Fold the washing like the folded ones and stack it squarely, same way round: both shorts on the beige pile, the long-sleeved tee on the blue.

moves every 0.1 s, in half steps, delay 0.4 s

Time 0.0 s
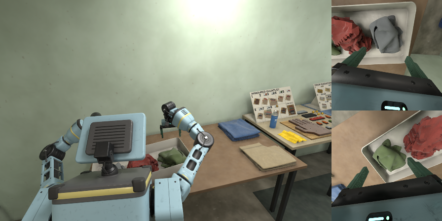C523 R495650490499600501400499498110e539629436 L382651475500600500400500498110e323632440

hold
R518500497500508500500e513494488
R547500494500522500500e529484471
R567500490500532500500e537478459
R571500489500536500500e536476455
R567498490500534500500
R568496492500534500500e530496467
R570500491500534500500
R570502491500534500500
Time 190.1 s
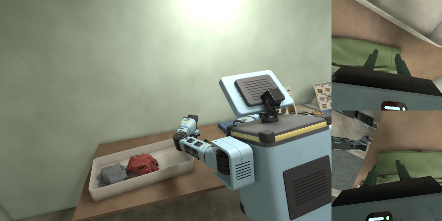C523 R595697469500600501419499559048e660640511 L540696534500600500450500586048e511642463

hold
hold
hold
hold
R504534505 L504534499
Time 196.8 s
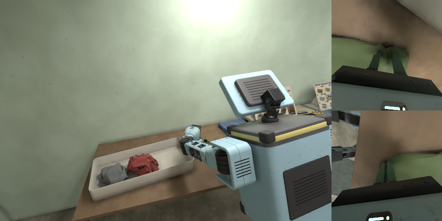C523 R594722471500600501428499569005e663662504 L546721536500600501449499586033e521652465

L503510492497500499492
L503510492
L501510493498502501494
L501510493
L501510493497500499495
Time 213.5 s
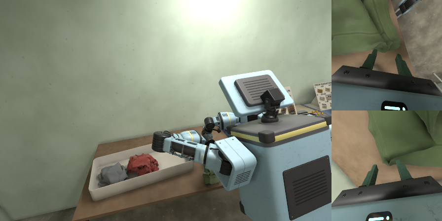C523 R570698535494596526506526404053e650632509 L551696459500600500447500415053e483617433

R568468492492498497506 L505466507500536500506
R566468493493496499500 L505466507500538500500
R564470494493496499507e562480505 L504468505500538500507
R565472495492498497500 L505468507500536500500
R562470494492498497506 L505466507500536500506
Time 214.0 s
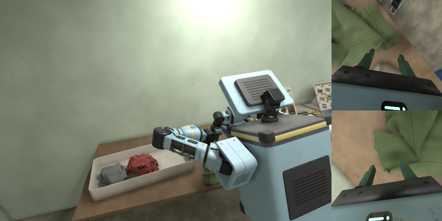C523 R587689532495598519510520402071e668627513 L553687461500600500422500438071e484611433

R562468494492498497500 L503466507500538500500
R564468494493498499506 L503468507500538500507
R564466494493496499500 L503468507500536500500e506478500
R564466494492496497507 L503466507500536500506
R564466494492498497500 L505466507500536500500
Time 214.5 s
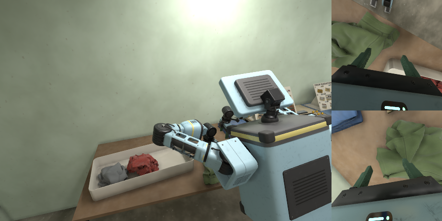C523 R605680531496599513513513402085e684623513 L554678463500600500405500469085e484607432

R564470494490498497506e557482486 L506466509498536501506
R562468494493498499500 L506466509498536501500
R562468494493498499507 L505468507500538500507
R562466494492496497500 L504468505502538499500
R560470493492496497500 L502470506500534500500
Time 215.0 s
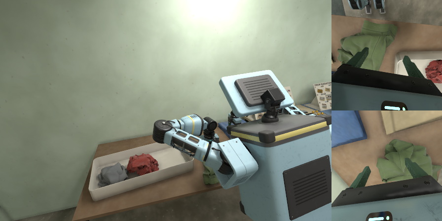C523 R622671529498600506515507401103e700619510 L555669464500600500400500503103e486602432

R537482496 L501480504500520500500e506486500
R513494499
hold
L500502500500500500500
hold
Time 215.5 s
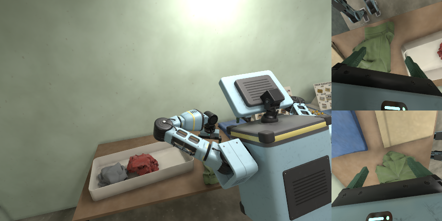C523 R638663527499600500518500402110e712616505 L556660466500600500406500535110e487599432

hold
hold
hold
hold
R491514473500496500500 L509528485496512501500
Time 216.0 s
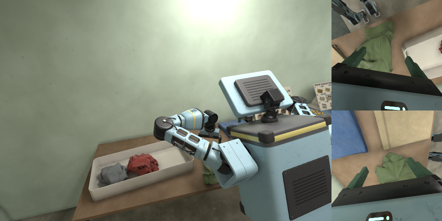C523 R639663527500600500518500402110e712616506 L556660466500600500407500536110e487599432

R485528446500490500500 L517556474493526505500
R481534432500488500500 L520570468491532506500
R481532432500488500500e494506502 L518570469493532505500
R481532432498488501500 L518568469493532503500
R482530434498490501500 L517564474493530503500
R478530434498494505500 L515550483495528504500
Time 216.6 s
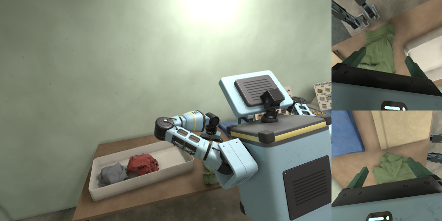C523 R637667520500600500523500403110e712618506 L558668463498600497412499547110e489603438

R474526435496498510500 L511532491499528503500
R472526436494500513500 L509524494500526500500
R472530436494500513500 L509524494499526498500
R473530433496500512500e485518506 L507524495502526499500e509508511
R473530433496500512500 L505524496500526500500
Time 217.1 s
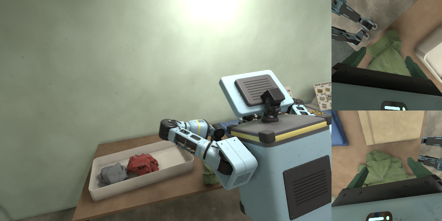C523 R631675502497600499531500405110e709622507 L563684456492599493428499570110e494610447

R474528435494500513500 L505522496500526500500
R475528439494500513500 L504522499500526500500
R484516461 L502512499500516500500
R495506487
L500500500
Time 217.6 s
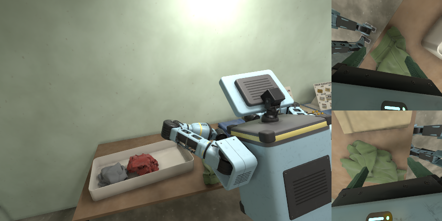C523 R623683484486599495531500405110e704628509 L564690455491599495448500585110e496613451

hold
hold
hold
hold
hold
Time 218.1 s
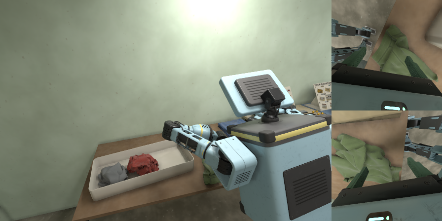C523 R621686477481598493531499405110e702630509 L565692455491599496456500590110e497615452

L498500501
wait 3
R523492521497504510500 L516516496501508497484
R547482542496510517500 L531532492502516495468
R560476552496514521500 L538540493501518493500
R557474550496514521500 L537540496501518493472
